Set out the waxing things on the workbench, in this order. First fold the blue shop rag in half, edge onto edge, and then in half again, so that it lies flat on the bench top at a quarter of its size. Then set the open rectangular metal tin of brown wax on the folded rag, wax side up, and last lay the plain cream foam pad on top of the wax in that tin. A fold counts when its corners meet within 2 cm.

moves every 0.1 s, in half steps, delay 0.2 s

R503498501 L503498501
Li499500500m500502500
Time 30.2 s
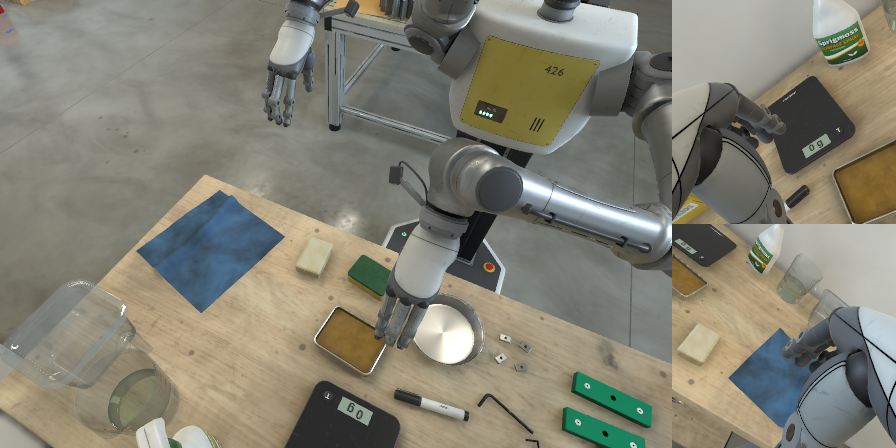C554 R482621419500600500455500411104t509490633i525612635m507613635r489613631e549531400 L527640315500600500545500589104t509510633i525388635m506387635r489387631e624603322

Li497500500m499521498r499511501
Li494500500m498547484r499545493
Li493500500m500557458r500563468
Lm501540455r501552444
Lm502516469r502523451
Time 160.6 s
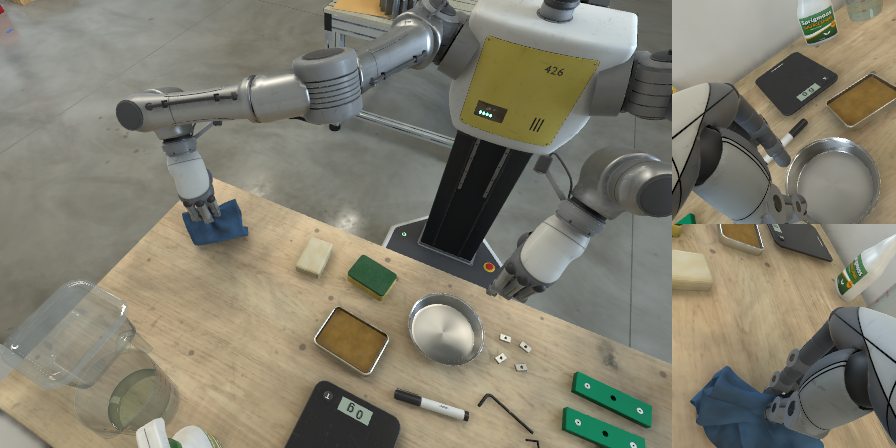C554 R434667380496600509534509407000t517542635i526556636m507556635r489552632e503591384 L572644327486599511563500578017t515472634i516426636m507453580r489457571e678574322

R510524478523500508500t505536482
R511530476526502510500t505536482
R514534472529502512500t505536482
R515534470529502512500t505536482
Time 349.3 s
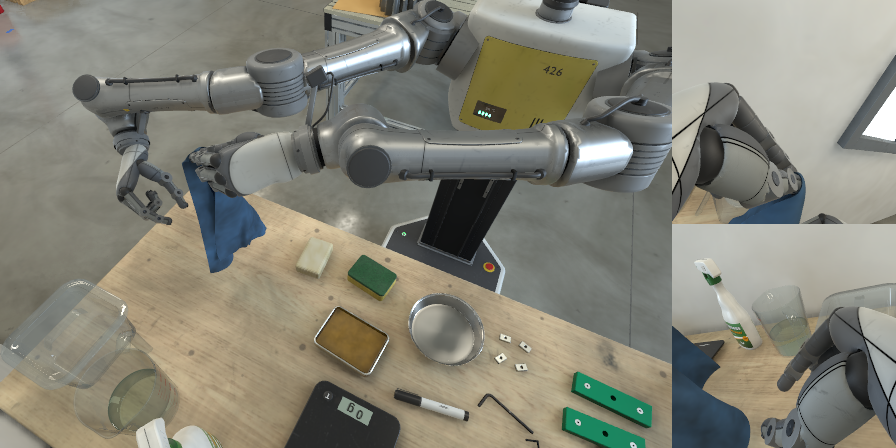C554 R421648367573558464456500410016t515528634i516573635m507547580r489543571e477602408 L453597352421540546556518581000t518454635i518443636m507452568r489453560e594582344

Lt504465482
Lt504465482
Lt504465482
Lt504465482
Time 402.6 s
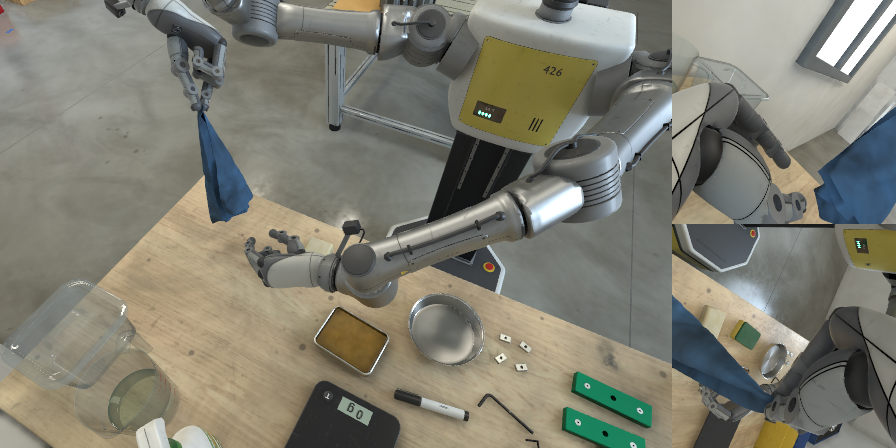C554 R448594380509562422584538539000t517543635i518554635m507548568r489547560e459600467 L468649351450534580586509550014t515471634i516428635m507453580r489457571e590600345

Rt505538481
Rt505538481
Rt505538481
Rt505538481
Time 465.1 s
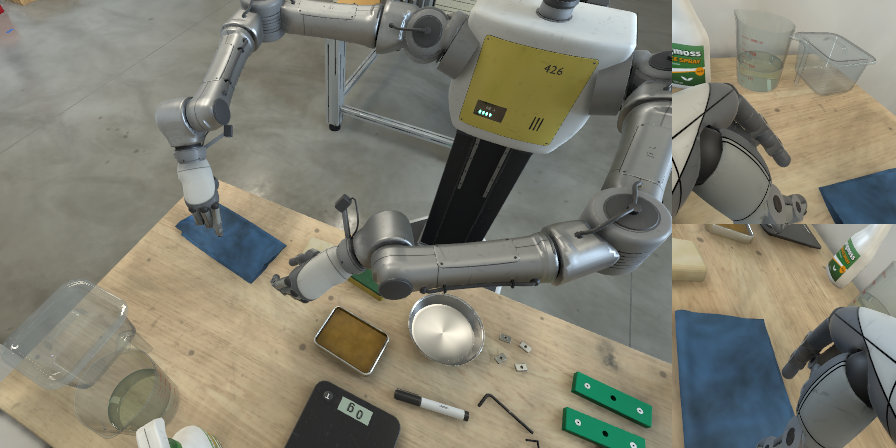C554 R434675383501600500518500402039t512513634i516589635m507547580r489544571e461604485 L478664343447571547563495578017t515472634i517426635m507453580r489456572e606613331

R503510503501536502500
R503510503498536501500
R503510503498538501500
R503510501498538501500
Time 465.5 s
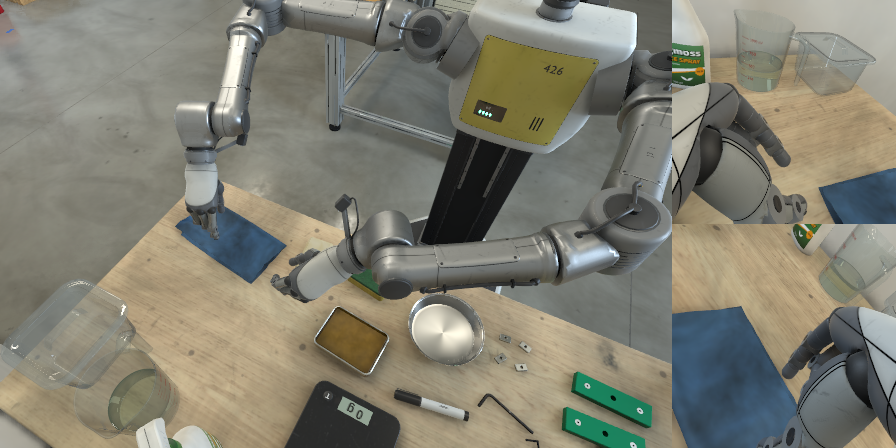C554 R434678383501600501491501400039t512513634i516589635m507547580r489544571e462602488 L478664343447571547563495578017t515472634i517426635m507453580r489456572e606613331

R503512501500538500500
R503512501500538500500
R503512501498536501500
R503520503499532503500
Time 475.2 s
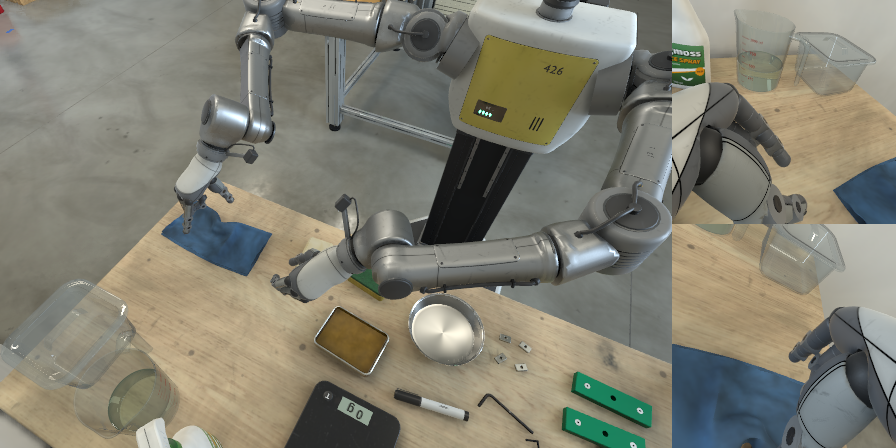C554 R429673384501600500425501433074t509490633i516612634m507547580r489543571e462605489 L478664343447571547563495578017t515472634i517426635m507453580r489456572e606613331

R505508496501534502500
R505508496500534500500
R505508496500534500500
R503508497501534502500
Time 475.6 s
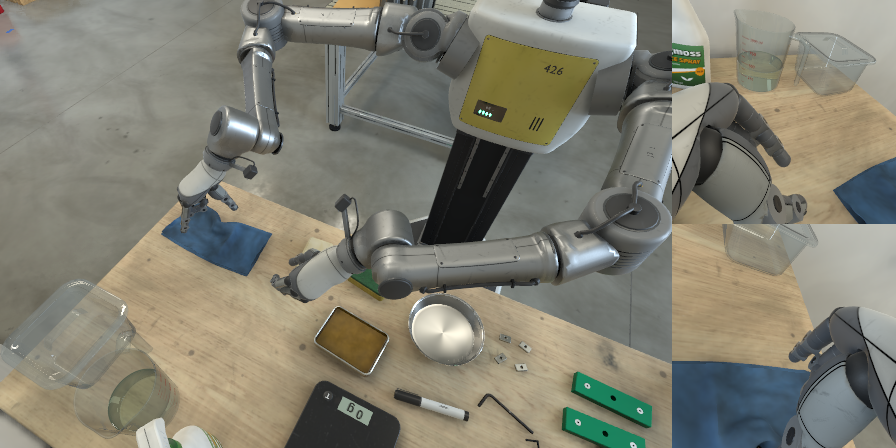C554 R429676383500600499410500457074t509490633i516612634m507547580r489543571e461613484 L478664343447571547563495578017t515472634i517426635m507453580r489456572e606613331

R503508497501534502500e495530459
R503510497503534501500e496524460
R503510497502534499500e497528458
R503510497500532500500
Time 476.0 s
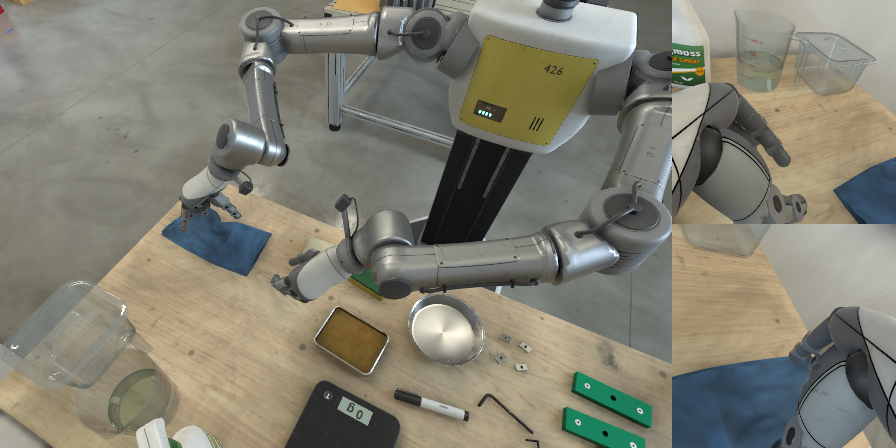C554 R429678382500600500402500481074t509490633i516612634m507547580r489543571e460618477 L478664343447571547563495578017t515472634i517426635m507453580r489456572e606613331

R503522497501528502500
R504534498501524502500
R502536499501518502500
R503526501500512500500
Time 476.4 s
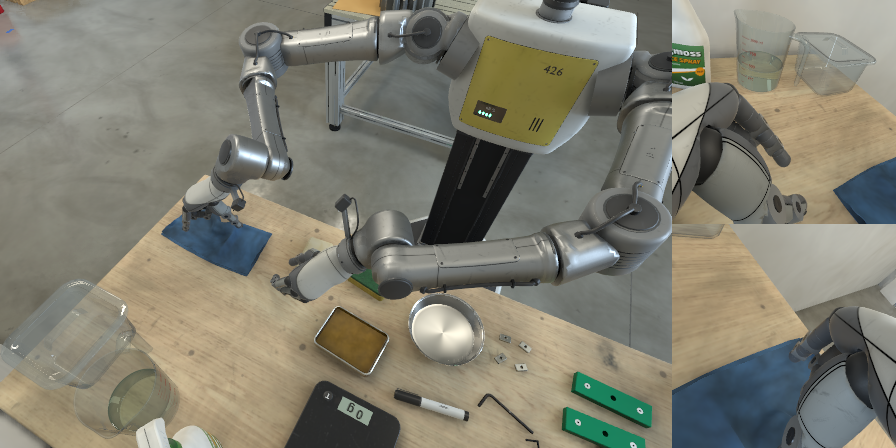C554 R429683381500600500400500502074t509490633i516612634m507547580r489543571e460625471 L478664343447571547563495578017t515472634i517426635m507453580r489456572e606613331

R503514503500506500500
hold
R503496501
hold
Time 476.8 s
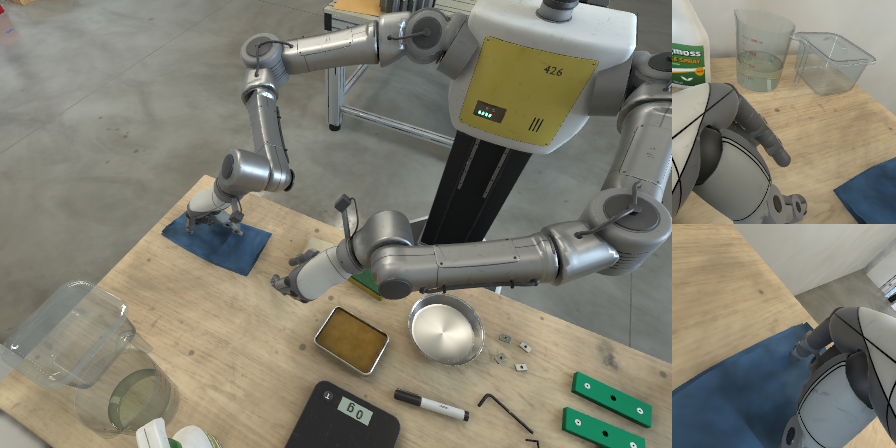C554 R429687382500600500400500508074t509490633i516612634m507547580r489543571e461628469 L478664343447571547563495578017t515472634i517426635m507453580r489456572e606613331

hold
hold
R503498501
hold
R501498502
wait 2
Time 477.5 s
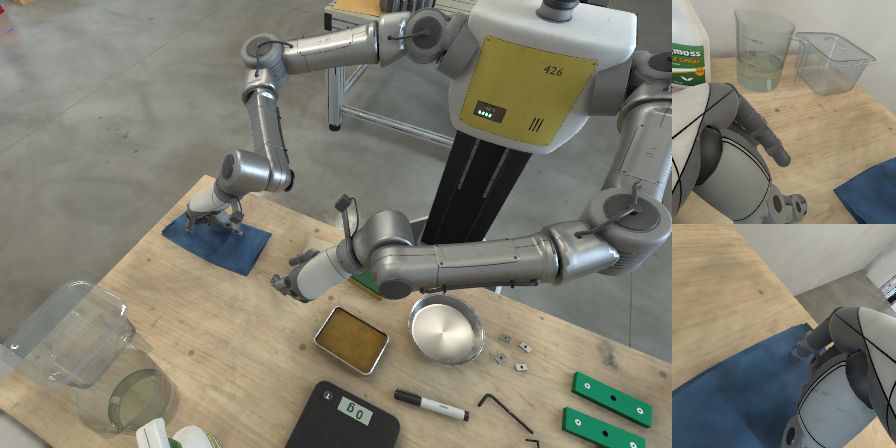C554 R429687381500600500400500508074t509490633i516612634m507547580r489543571e461628469 L478664343447571547563495578017t515472634i517426635m507453580r489456572e606613331

hold
R504498500
R504502500
R504504500
R504502500500502500500
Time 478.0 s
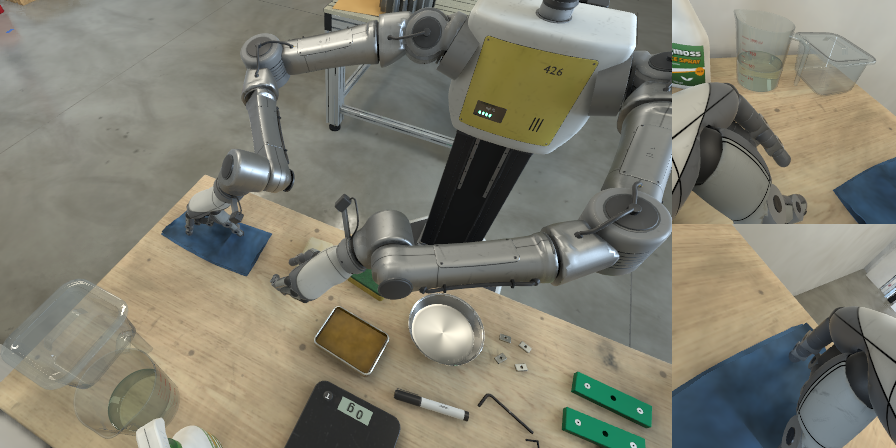C554 R429687381500600500400500508074t509490633i516612634m507547580r489543571e461628469 L478664343447571547563495578017t515472634i517426635m507453580r489456572e606613331

R504500500
R503500501
R504502500500496500500
R507502501500490500500
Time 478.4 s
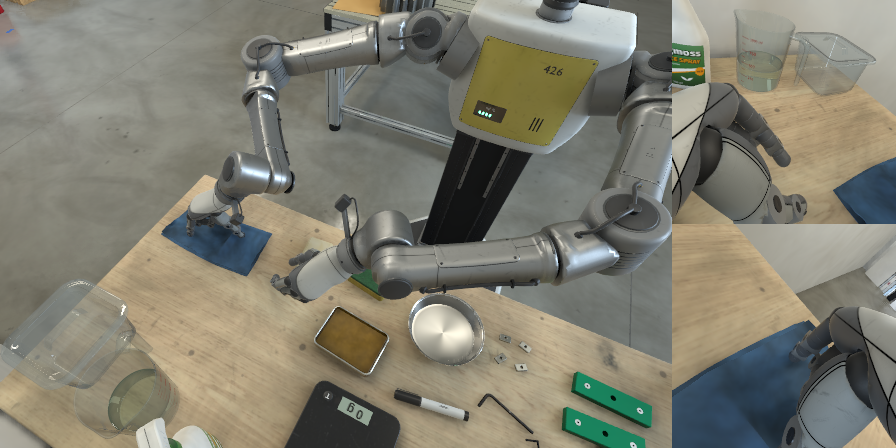C554 R429688381500600500400500508074t509490633i516612634m507547580r489543571e461629469 L478664343447571547563495578017t515472634i517426635m507453580r489456572e606613331

R512500502500486500500
R516502502500482500500
R518500501500476500500
R520500502500474500500i501499500
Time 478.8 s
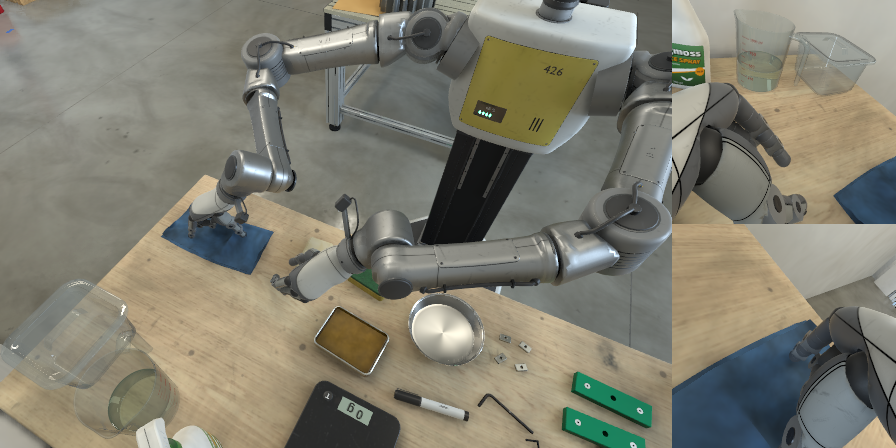C554 R431689381500600500400500499074t509490633i516613634m507547580r489543571e461628471 L478664343447571547563495578017t515472634i517426635m507453580r489456572e606613331

R522502501500472500500
R522500499500472500500i501499501
R520500502500472500500i500499501
R522502501499472498500
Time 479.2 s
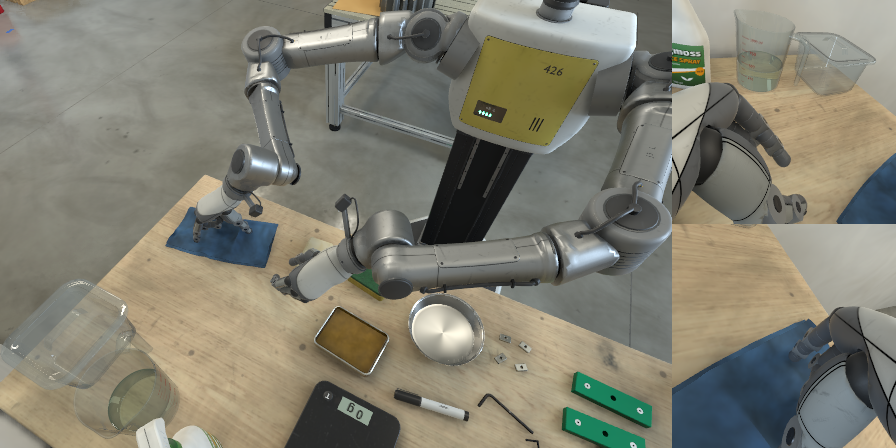C554 R435689381500600501402500479074t509490633i517613634m507547580r489543571e461625476 L478664343447571547563495578017t515472634i517426635m507453580r489456572e606614331

R522500501499472498500
R522502501498472501500i500498501
R520502502498472501500
R520502502499474498500
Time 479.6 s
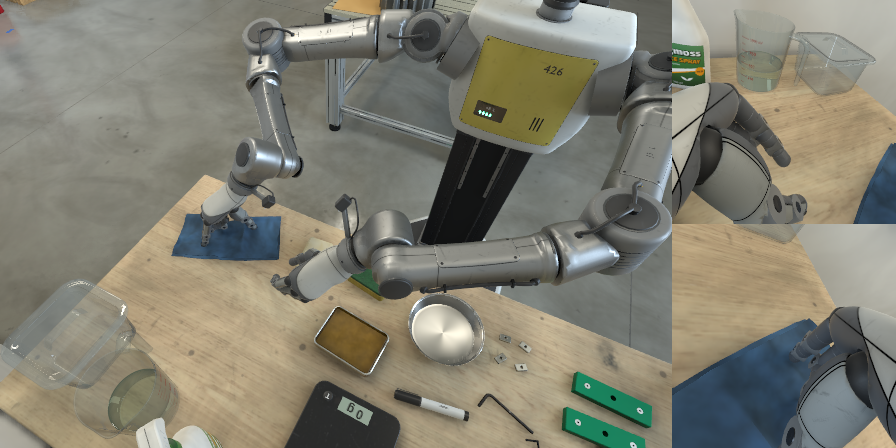C554 R438689381500600501407500462074t509490633i516612634m507547580r489543571e461623479 L478664343447571547563495578017t515472634i517426635m507453580r489456572e606614331

R520502500499476498500
R518500501500478500500
R513500501500482500500t500501500i501498501
R512502502500488500500
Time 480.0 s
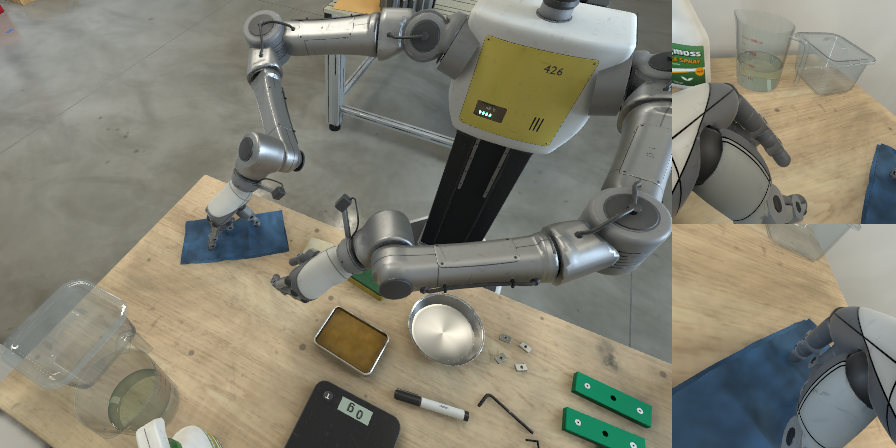C554 R442689381500600500416500446074t509490633i516612634m507547580r489543571e461621483 L478664343447571547563495578017t515472634i517426635m507453580r489456572e606614331

R509502501499492498500
R505502502t500502500
Rt500503500
hold
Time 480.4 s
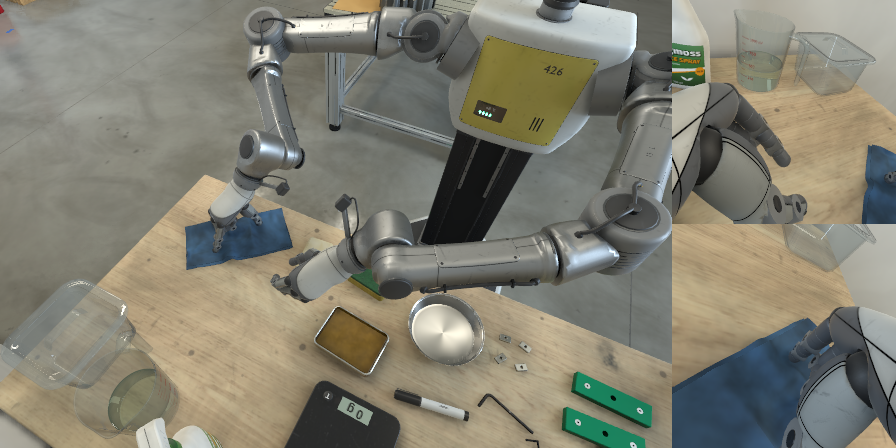C554 R444689381500600500421500439073t509491633i516612634m507547580r489543571e461619485 L478664343447571547563495578017t515472634i517426635m507453580r489456572e606614332

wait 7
Ri501499500
hold
hold
Ri501500500
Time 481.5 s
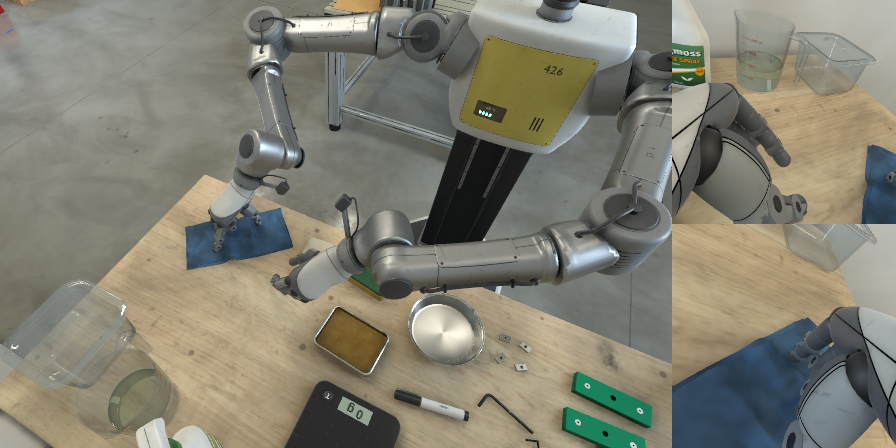C554 R444689381500600500421500439070t509493633i517611635m507547580r489543571e461619485 L478664343447571547563495578017t515472634i517426635m507453580r489456572e606614332

Ri501501500
hold
Ri501502499
hold
Ri500501500
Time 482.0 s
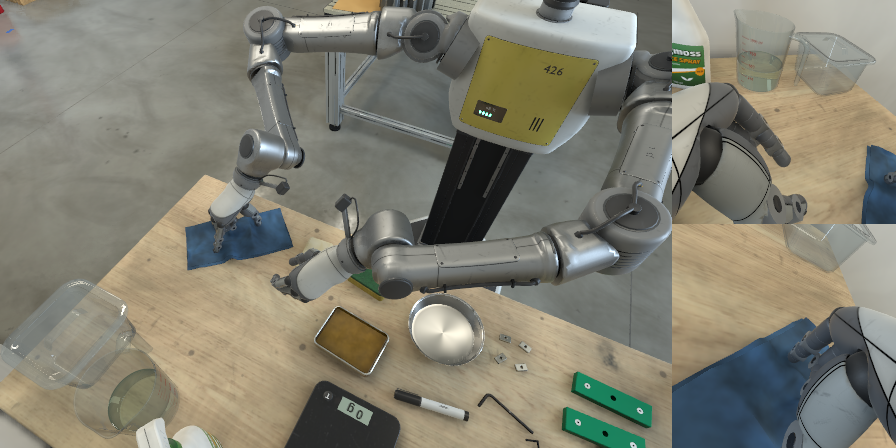C554 R444689381500600500421500439070t509493633i517611635m507547580r489543571e461619485 L478664343447571547563495578017t515472634i517426635m507453580r489456572e606614332

hold
Ri500502499
hold
hold
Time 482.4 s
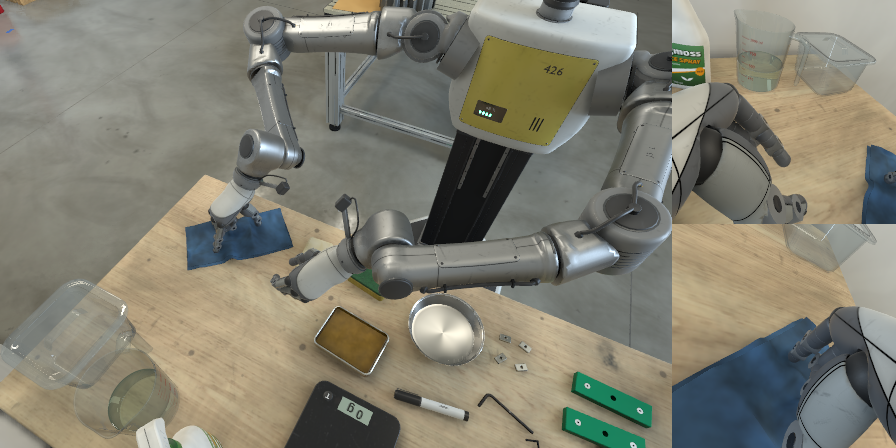C554 R444689381500600500421500439070t509493633i517612634m507547580r489543571e461619485 L478664343447571547563495578017t515472634i517426635m507453580r489456572e606614332

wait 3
Ri500499500
R505500502501496502500
R509502505501490502500
R514502507500482500500i500498500
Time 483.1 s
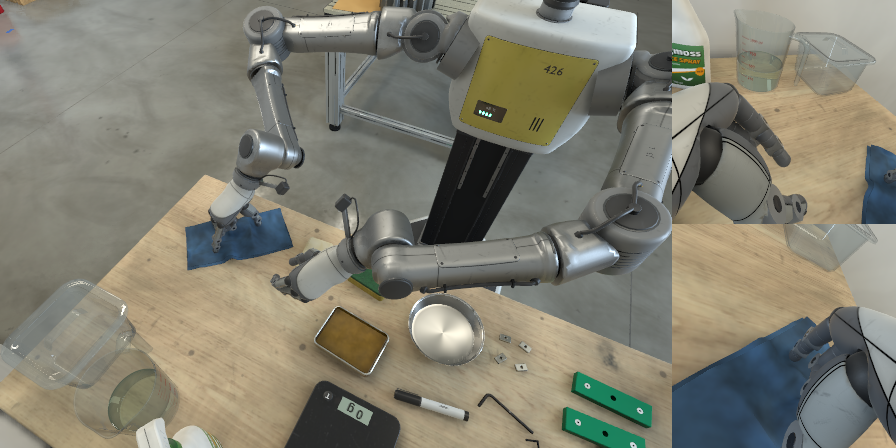C554 R444689381500600500421500438070t509494633i516613633m507547580r489543571e461619485 L478664343447571547563495578017t515472634i517426635m507453580r489456572e606614332

R517502510500478500500i500496501
R520500511498474501500i500495502
R522500510498472501500i500493502
R522502510500470500500i501492502
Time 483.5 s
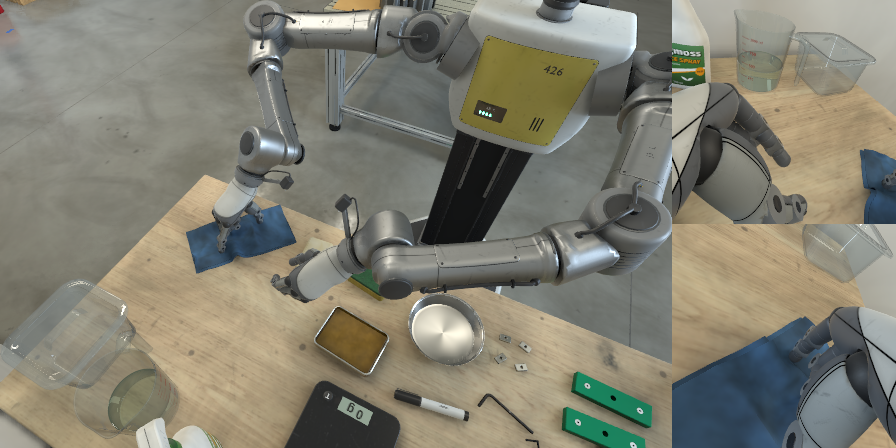C554 R446689382500600501430500429069t509494633i516611634m507547580r489543571e462617487 L478664343447571547563495578017t515472634i517426635m507453580r489456572e606614331

R522502510500470500500i501492502
R524502509499470498500i501493502
R524502511501470497500i501493502
R524504511501470497500
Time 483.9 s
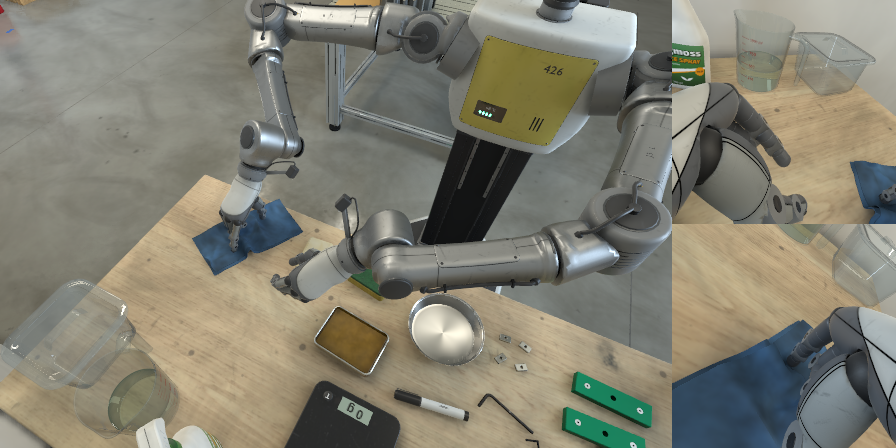C554 R450689384499600500447499415066t509494633i516605636m507547580r489543571e462613491 L478664343447571547563495578017t515472634i517426635m507453580r489456572e606614331

R522504510502470499500i501494501
R522504510502470499500t500498500
R523502512501470497500t500497500i502495501
R522502510501474497500t499497500i502496501
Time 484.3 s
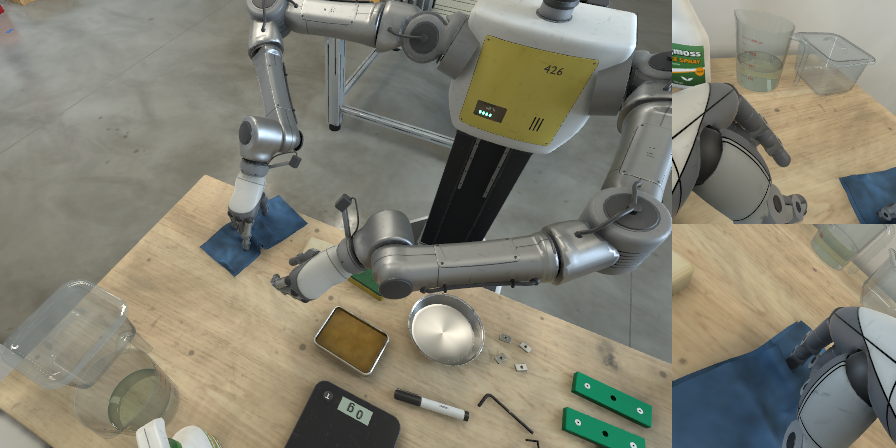C554 R454689385499600500466499406065t509494633i516603636m507547580r489543571e463608493 L478663343447571547563495578017t515472634i517426635m507453580r489456572e606614332

R519502509502478499500
R514502507504484498500t500499500
R511502506504488498500
hold
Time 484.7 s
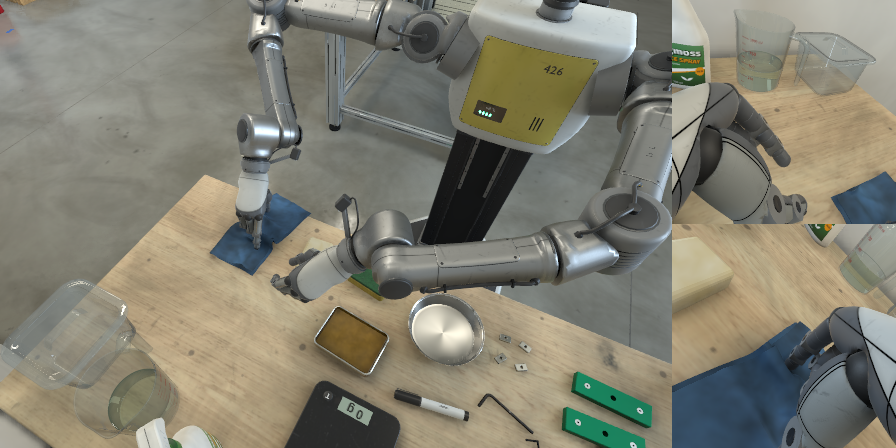C554 R458688387499600499485499401068t509490633i517602637m507547580r489543571e463604494 L478664343447571547563495578017t515472634i517426635m507453580r489456572e606614332

R505504502502498499500i501498501
hold
hold
Ri502500500
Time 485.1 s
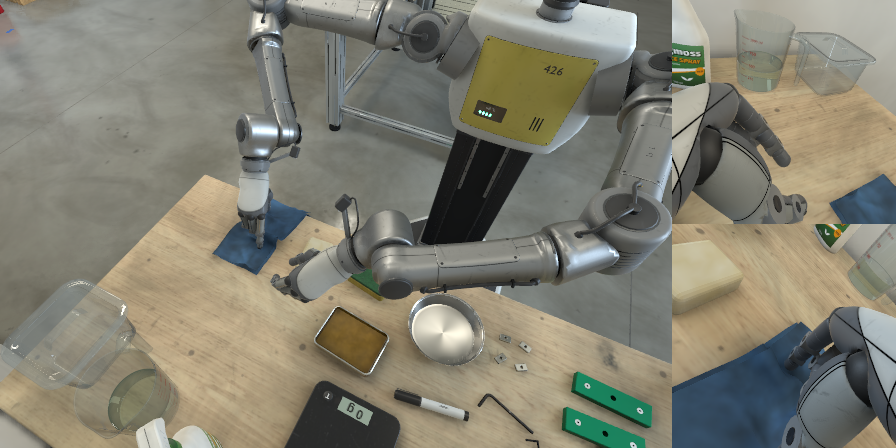C554 R459688387499600499487499401068t509490633i517601637m507547580r489543571e463603494 L478663343447571547563495578017t515472634i517426635m507453580r489456572e606614332

Ri502501499
Ri501502499
Ri501502499
hold
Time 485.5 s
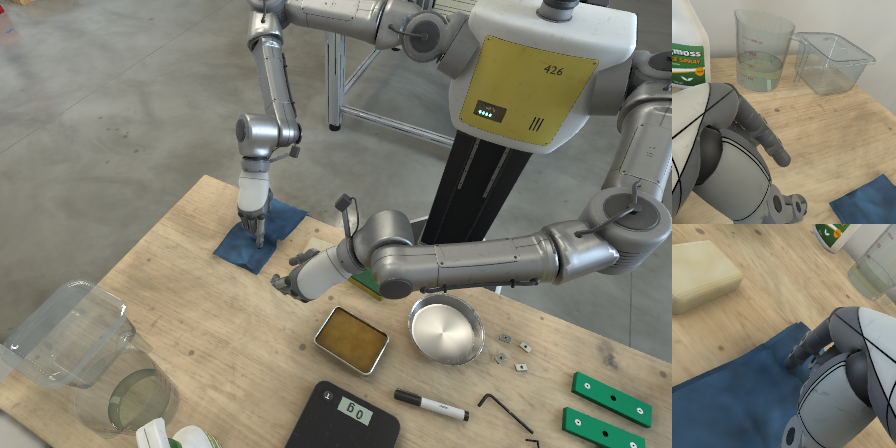C554 R459688387499600499487499401069t509490633i517602636m507547580r489543571e463603494 L478664343447571547563495578017t515472634i517426635m507453580r489456572e606614332

Ri501501500
Ri500499501
Ri500498501
hold
R503502503502500499500
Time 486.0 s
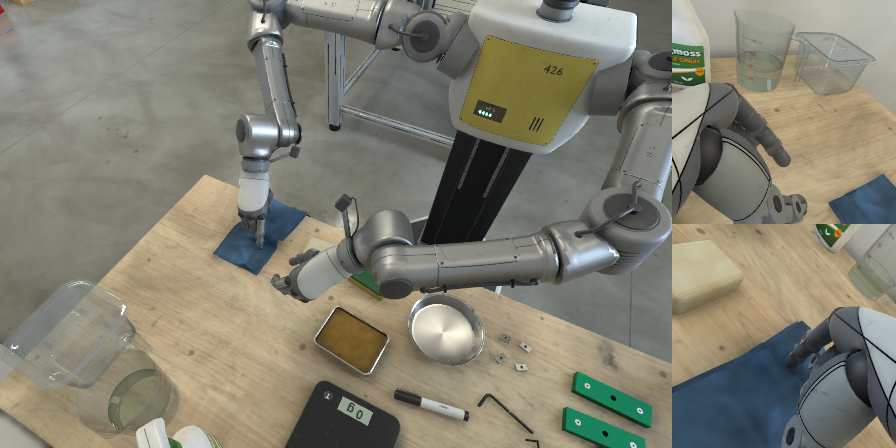C554 R459688387500600499488499401069t509490633i517603636m507547580r489543571e463603494 L478663343447571547563495578017t515472634i517426635m507453580r489456572e606614332

hold
hold
R503502501
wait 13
Ri500498500
hold
hold
Ri500498501
hold
Ri500497501
hold
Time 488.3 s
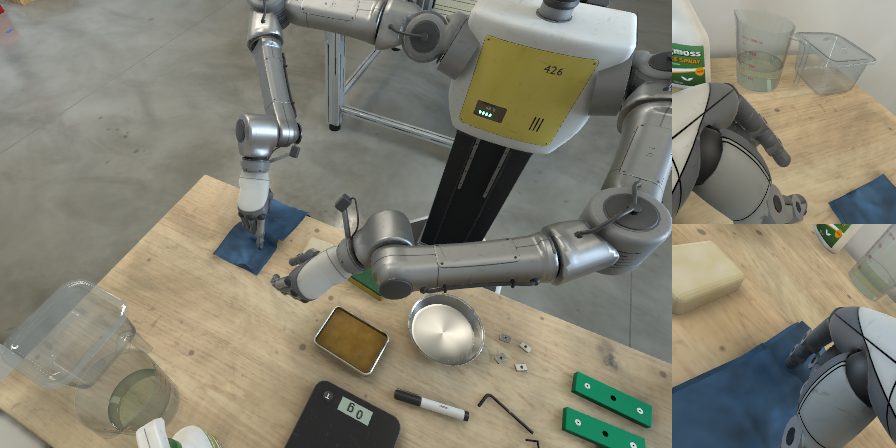C554 R459688387500600499488499401069t509490633i517603636m507547580r489543571e463603494 L478664343447571547563495578017t515472634i517426635m507453580r489456572e606614332

Ri500498500
Ri500499500
hold
hold
Ri501500500
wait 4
Ri500499500
hold
hold
Ri500498501
hold
hold
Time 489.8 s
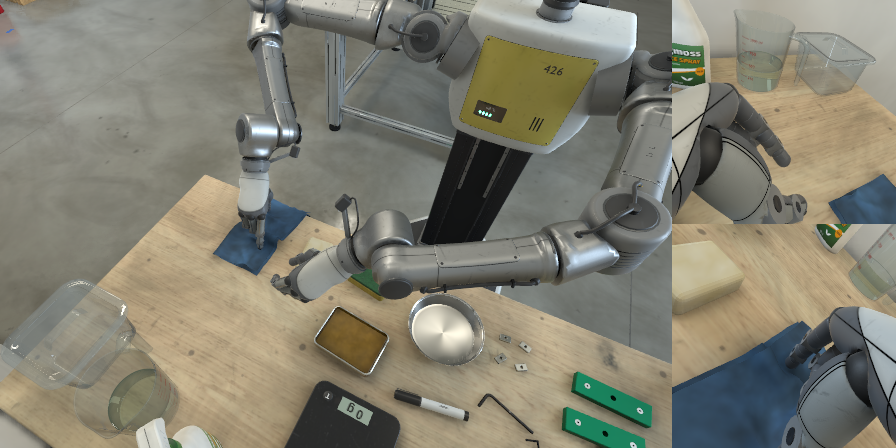C554 R459688387500600500488499401069t509490633i517603636m507547580r489543571e463603494 L478664343447571547563495578017t515472634i517426635m507453580r489456572e606614332

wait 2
Ri501500500
hold
Ri501501499
hold
Ri500501500
hold
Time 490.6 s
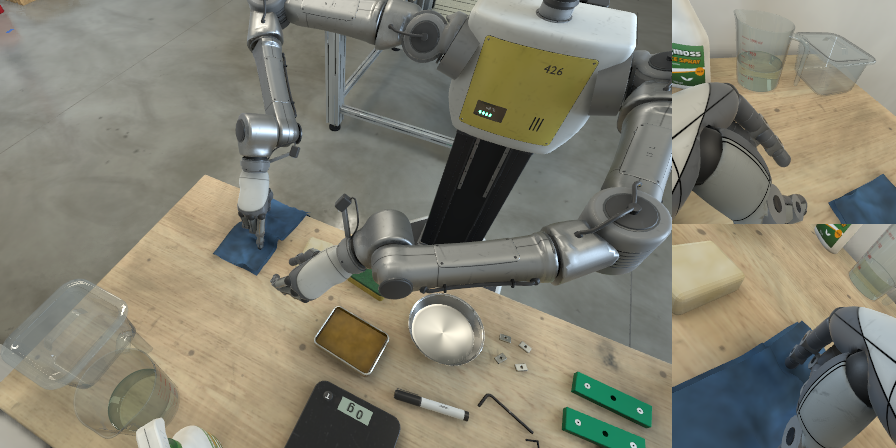C554 R459689387500600500488500401070t509490633i517604636m507547580r489543571e463603494 L478664343447571547563495578017t515472634i517426635m507453580r489456572e606614332

Ri500499500
Ri500499500
hold
Ri500498501
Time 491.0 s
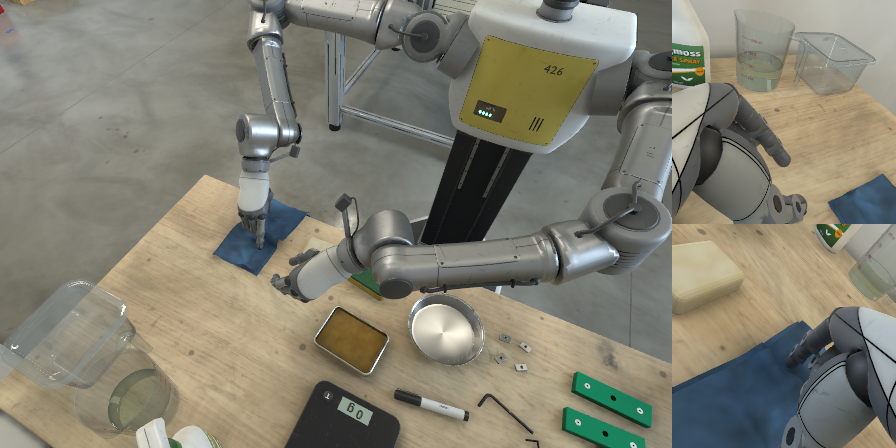C554 R459689387500600500488500401070t509490633i517604636m507547580r489543571e463603494 L478664343447571547563495578017t515472634i517426635m507453580r489456572e606614332

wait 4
Ri500499500
Ri501500500
hold
hold
Ri500501500
